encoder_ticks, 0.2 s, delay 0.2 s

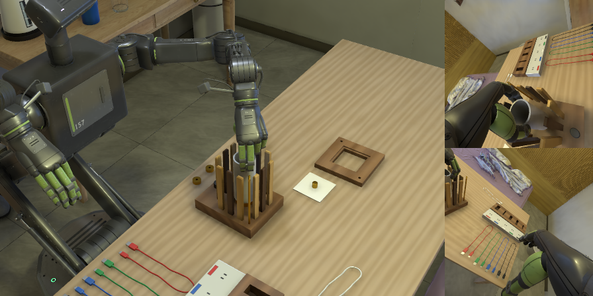R joints 7 115 30 117 -72 78 -142, 369 -327 306, 0 0 -100, 100 0 0, 96, tips 15 -12 123, 21 106 124, 4 106 125, -13 107 122, -28 104 102. L joints 95 33 -75 83 89 -72 5, 567 87 186, 0 1 -100, -69 72 1, 51, tips 15 -14 124, 23 -79 125, 7 -80 125, -10 -43 55, -22 -42 51. Torso joints 261. Base. Camera 1195 -809 1128, -47 61 -64, 80 59 -3
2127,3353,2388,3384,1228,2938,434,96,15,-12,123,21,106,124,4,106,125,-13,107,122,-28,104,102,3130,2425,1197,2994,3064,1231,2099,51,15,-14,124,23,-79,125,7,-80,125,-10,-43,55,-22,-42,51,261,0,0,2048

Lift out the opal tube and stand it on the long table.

2127,3353,2388,3384,1228,2938,434,96,15,-12,123,21,106,124,4,106,125,-13,107,122,-28,104,102,3152,2413,1210,2971,3077,1205,2092,36,15,-32,122,23,-70,125,7,-70,123,-10,-44,55,-22,-42,51,261,0,0,2048
